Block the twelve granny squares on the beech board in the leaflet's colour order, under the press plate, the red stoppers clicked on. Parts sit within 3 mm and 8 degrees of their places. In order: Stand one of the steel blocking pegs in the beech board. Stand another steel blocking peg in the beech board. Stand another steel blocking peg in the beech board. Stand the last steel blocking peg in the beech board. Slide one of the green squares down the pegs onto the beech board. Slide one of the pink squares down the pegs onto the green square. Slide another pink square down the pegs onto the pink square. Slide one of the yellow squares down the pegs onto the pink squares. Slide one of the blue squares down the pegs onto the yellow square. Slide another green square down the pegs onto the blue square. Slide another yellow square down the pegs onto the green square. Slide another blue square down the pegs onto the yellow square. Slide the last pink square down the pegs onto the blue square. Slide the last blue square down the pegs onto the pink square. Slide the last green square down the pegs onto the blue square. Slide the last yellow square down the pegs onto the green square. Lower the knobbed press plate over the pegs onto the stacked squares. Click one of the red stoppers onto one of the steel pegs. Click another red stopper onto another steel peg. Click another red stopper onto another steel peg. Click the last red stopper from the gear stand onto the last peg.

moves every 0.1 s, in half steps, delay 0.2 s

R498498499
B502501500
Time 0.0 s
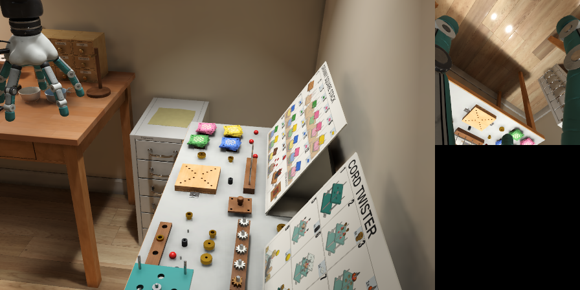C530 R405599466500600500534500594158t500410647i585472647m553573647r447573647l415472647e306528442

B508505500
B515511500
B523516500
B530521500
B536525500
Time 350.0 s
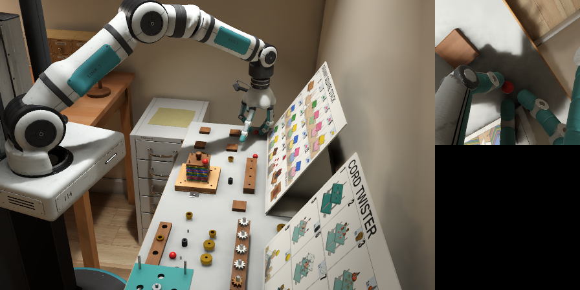C530 R539661558500600500599500485025t500480646i612464630m512517647r488516647l387463629e458562506

R496504500
R496504500
R498502499
R498500499
R498500499
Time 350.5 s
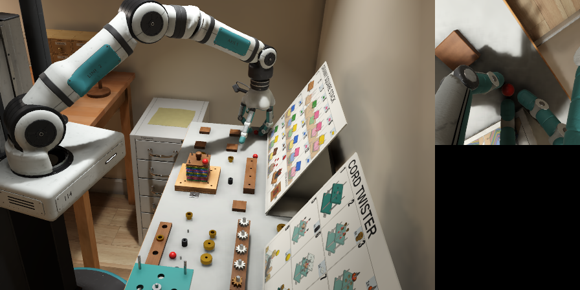C530 R538663558500600500599500485025t500480646i612464630m512517647r488516647l387463629e458563506

R497500498
hold
hold
Rr499500500
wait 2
R497498501
Rt500501500i501500499m499498500r501498500
R497496501t500504500m497496500r503496500
Rm497496500
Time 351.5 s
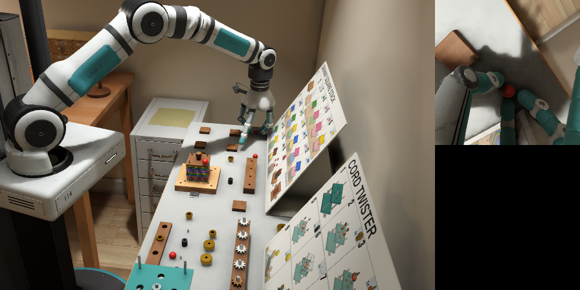C530 R538663558500600500599500485025t500480646i612464630m512517647r488516647l387463629e458563506

Rt500504500m497496500r503496500
Rt500504501i502499498m497495500r503496500
R498498499t500504500m497495500r503496500
Rt500505500m496495500r504495500
Rt500502498m498498498r502498498
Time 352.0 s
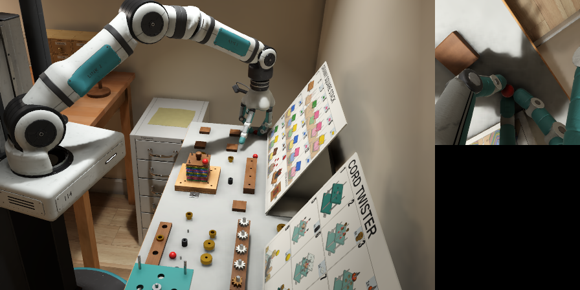C530 R538663558500600500599500485013t500485647i611464631m509512647r492511647l387463629e458563506

Rt500506496i499500501m497496496r503496496l502501502
Rt500508495i495502504m496495495r504495495l506502505
Ri492503507l507502506
Rt500507497l506502505
Rt500506497i494502505l506502505
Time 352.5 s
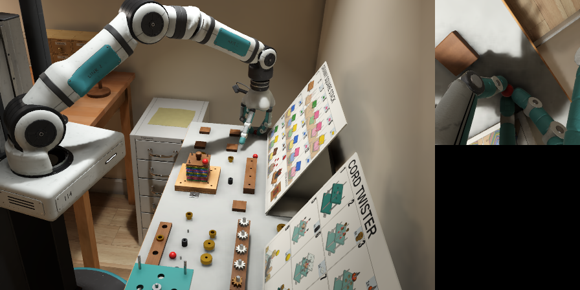C530 R538663558500600500599500485010t500486646i611464631m508510647r492510646l389464631e458563506

Ri494502505l506502505
Ri494502504l506502504
Ri497501502l506502504
hold
Rl505502503
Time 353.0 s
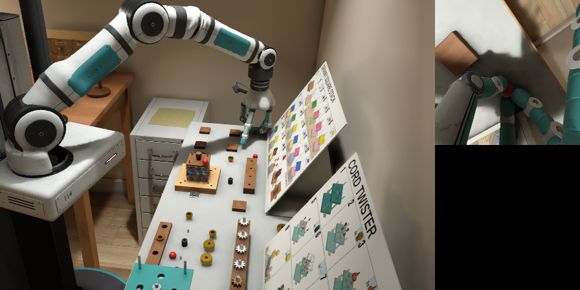C530 R538663558500600500599500485010t500486647i601467639m508510647r493510646l398467638e458563506

R498496499
R497494498i503499498l505502503
R497490498
R497486498
R498480499
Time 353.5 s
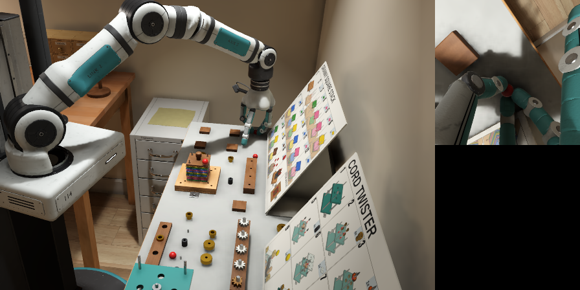C530 R538663558500600500599500485010t500486647i597469642m508510647r493510646l405469643e458563506

R498476499
R497470501
R497464501
R498456499
R498450496
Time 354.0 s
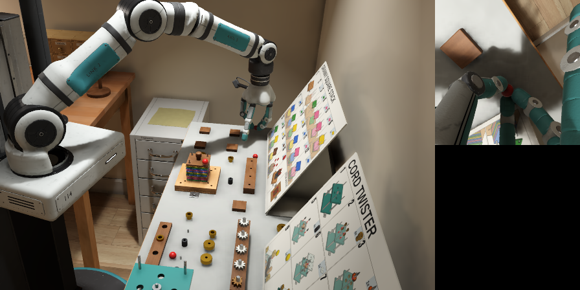C530 R538657558500600500599500485010t500486647i598468641m508510647r493510646l407470644e456560505

R495444490
R490444482
R480458464500502500500
R467472447500504500500
R459484437500506500500
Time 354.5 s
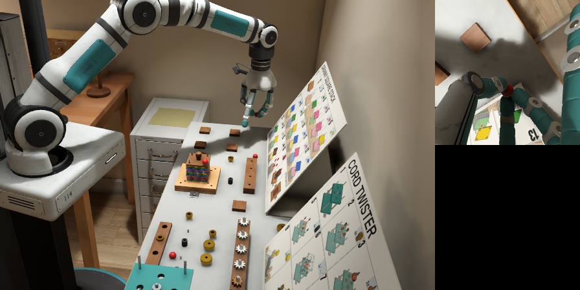C530 R537643556501600500599499485010t500486647i598468641m508510646r493510646l407470644e452553501

R455488432499506502500
R455490429499508502500
R453490428500508500500
R453490428500508500500
R455490429499508502500
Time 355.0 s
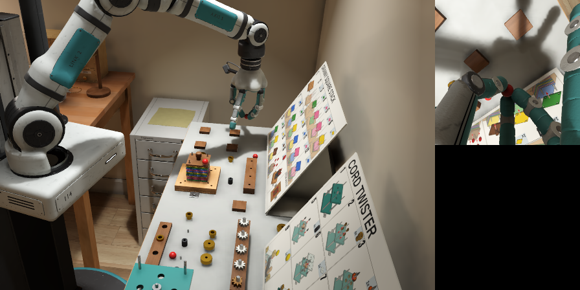C530 R526640538500600500598500479010t500486647i598468641m508510646r493510646l407470644e440540490

R457492429499508502500
R458494427500508500500
R458492424500508500500
R457488426497506501500
R458488431497506501500
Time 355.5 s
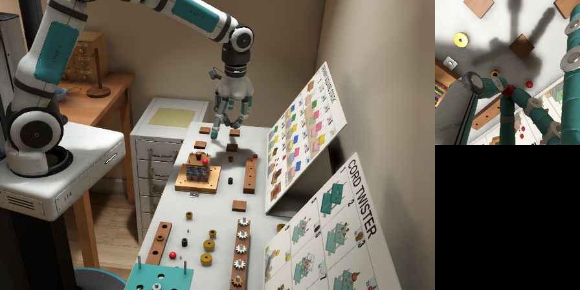C530 R515638519500600501596500471010t500486647i598468641m508510646r493510646l407470644e428532480

R459490437500506500500
R462492441500504500500
R466492446499502502500
R470498450499502502500
R475506456
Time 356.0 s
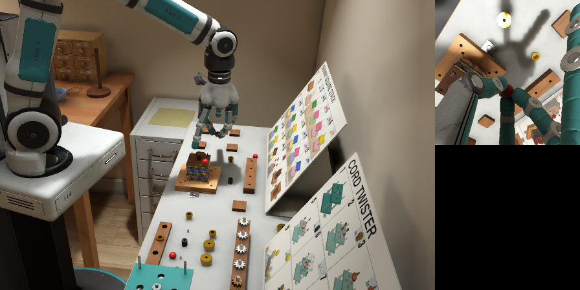C530 R505636502501600501594500467010t500486646i598468641m508510646r493510646l407470644e417529473

R482514465
R486520477
R492518490t500507496m497495497r503496497l501500500
R496512495
R498508499
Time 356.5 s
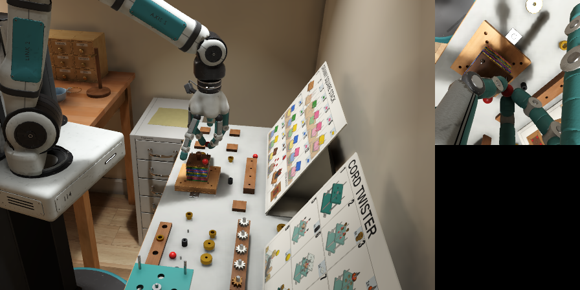C530 R499639492500600501594500466010t500486646i598468641m508510646r492510646l407470644e412527470

R498504499l503501501
R498502499
hold
hold
hold
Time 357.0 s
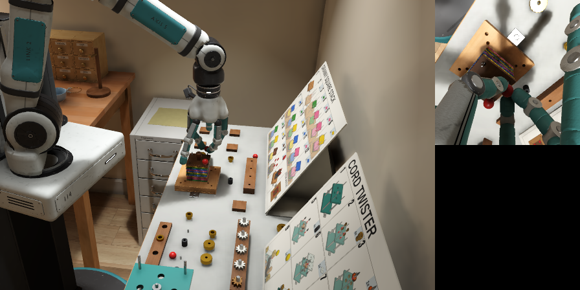C530 R499642492500600500594500466010t500487646i598468641m508510646r492510646l410471645e413528471

hold
R500500500
R500504500
hold
R498502496
R498502496
hold
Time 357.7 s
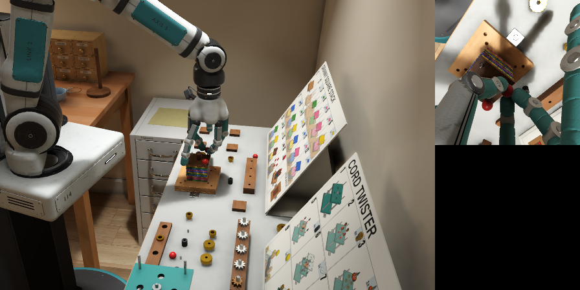C530 R499642492500600500594500466010t500487646i598468641m508510646r492510646l411471645e414528471

R498500499
R498500499
R498502499
R498502499
R498502499
hold
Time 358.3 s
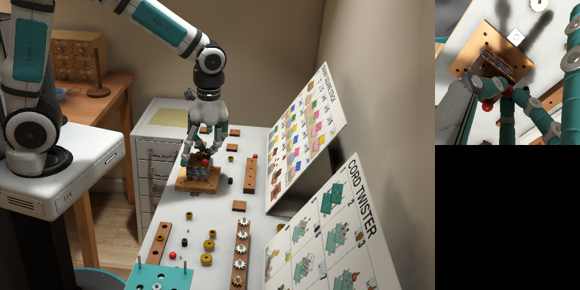C530 R499643492500600500594500466010t500487646i598468641m508510646r492510646l411471645e414528471

R498500499
R498502499
hold
R499502497m496496497r504496498
hold
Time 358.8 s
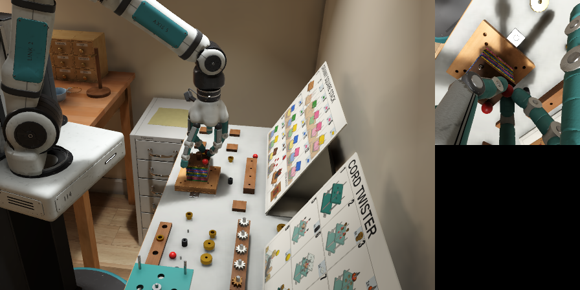C530 R499644492500600500594500466010t500487646i598468641m508510646r492510646l411471645e415528471

R498500499
hold
hold
hold
R498500499t500511494i503499497m494491494r508491494l497499499
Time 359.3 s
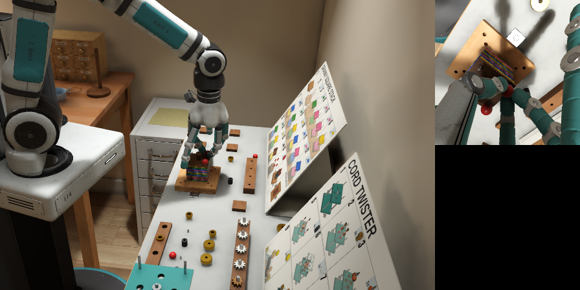C530 R499645492500600500594500466010t500487646i598468641m507511647r492510647l411471645e415528471

R498504499t500518488m490485489r512486488l496499498
R498508499t500521485i503499498m488483486r513484486l498499499
R498510499t500521486i503499498m487483487l501500500
Ri503499498l502501501
Rt500520487r512484488l502501501
hold
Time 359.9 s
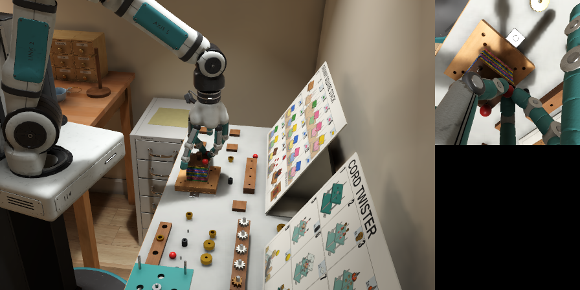C530 R499645492500600500594500466007t500488645i599468640m507510646r494510646l409470644e416528471

hold
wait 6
R497504498t500516490i499500500m489487490r510487490l501500501
R496500500t500513492m491489491r509489492
R497498498t500511494i499500500m492490493r508491494
R498496499t500510495i496501502m492491494r507492495
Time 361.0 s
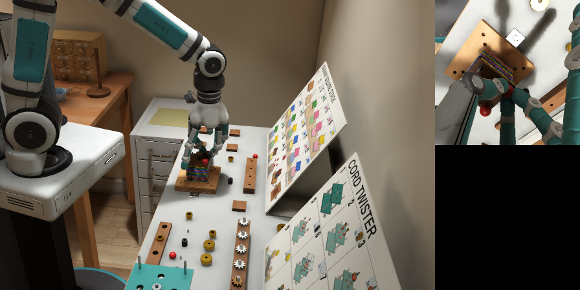C530 R499645492500600500594500466008t500488645i599468640m507510646r493510646l410471645e416528471

R498494499t500509495i494502503m493492495r507493495
R498494499t500509495i494502503m493493495r506493495
R498492499t500508495i495502503
R498492499i495502502r506494495
R498492499t500507496m494493495
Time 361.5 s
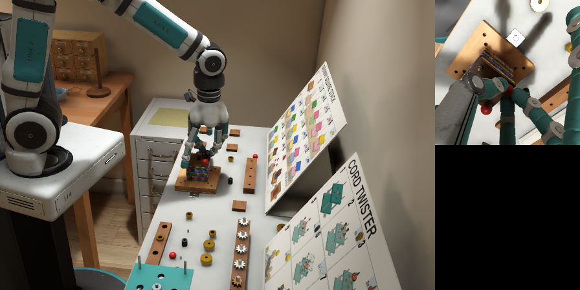C530 R499644492500600500594500466008t500487646i593470643m507510647r493510646l411471645e415528471

R497494498
R497494498
R499494497r506495496
Rm495494495
R498498499
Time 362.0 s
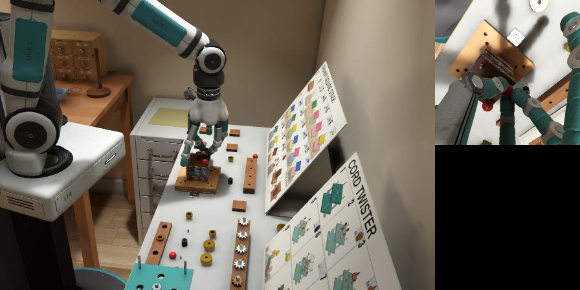C530 R499642492500600500594500466008t500487646i589471645m507510647r493510646l411471645e414528471

hold
hold
hold
R498500499
R498502499
R498504499
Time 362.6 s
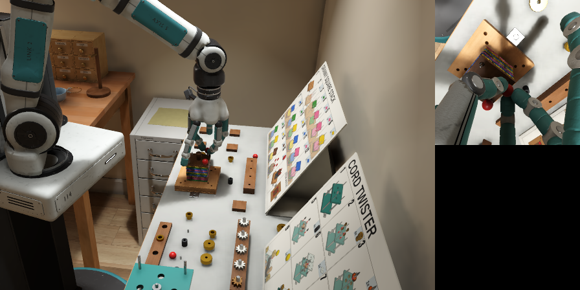C530 R499642492500600500594500466009t500487646i589471645m507510646r493510646l411471645e414528471

R498504499
R498504499
R498504499
hold
R498502499
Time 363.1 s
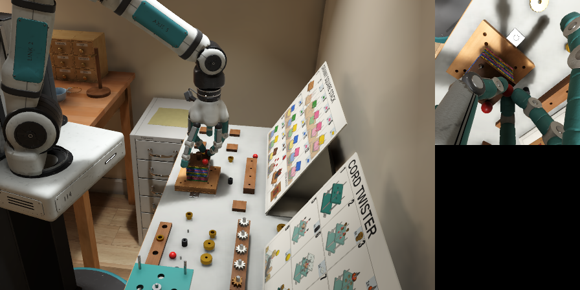C530 R499644492500600500594500466009t500487646i589471645m507510646r493510646l411471645e415528471

hold
R498502499
hold
hold
hold
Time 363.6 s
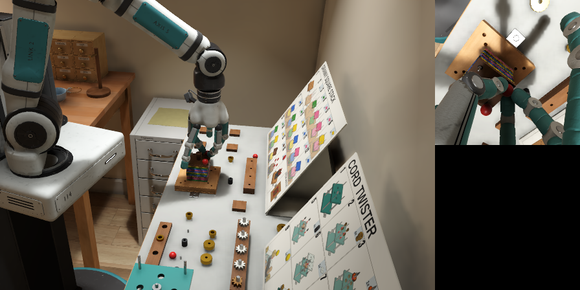C530 R499645492500600500594500466008t500487646i589471645m507510646r493510646l411471645e415528471

R498502499t500512493i503499499m492489493r508490493l498499498
R498504499t500520487m488484488r512485488
R498508499t500521486i501499500m487483487r512484487l499500499
hold
R497508498l501501501
Ri498501501
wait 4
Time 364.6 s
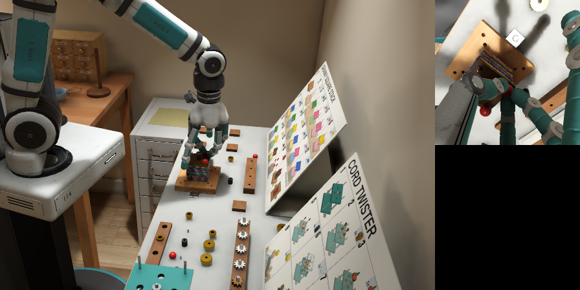C530 R499645492500600500594500466006t500488645i589471645m507509646r494509645l410471645e416528471

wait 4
R497506498t500515490m490487490r508488491l501500500
R497502498t500512493m492489492r507490493
R497500498t500510495m494491494r505492495
R497498498t500507497m495494496r504495497
Rt500503499m498498499r502498499
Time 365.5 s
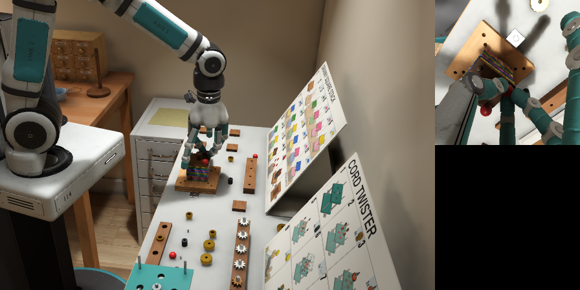C530 R499645492500600500594500466007t500488646i589471645m507509646r493509646l412471645e415528471

Rt500500499m500501500r501500500
Rr500501500
Rt500500499m500501499r500501499
Rt500500499m501501499
Rt500497499m502502499r499503499
Rt500494500i508497496m504506500r496506500l492497496
Rt500493501i515495491m504505501r495507501l484495491
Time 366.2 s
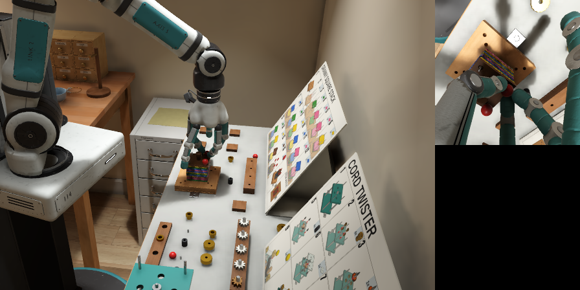C530 R499645492500600500594500466011t500486646i589471645m508511646r492511646l412471645e415528471

Rt500496501i516495491r496504501l486495492
Rt500499501i513496491r498502501l485495490
Ri511497492l490497492
Ri507498493l492497493
Rl495499496
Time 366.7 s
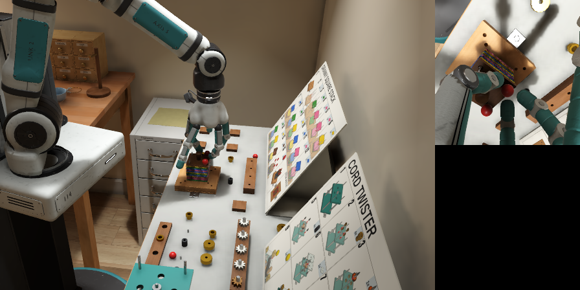C530 R499645492500600500594500466025t500479647i607465634m512516647r488517646l392465634e415528471

Ri503499497l497499497
hold
R498494499i504498496
R498486499i504499496
R497480501i503499497
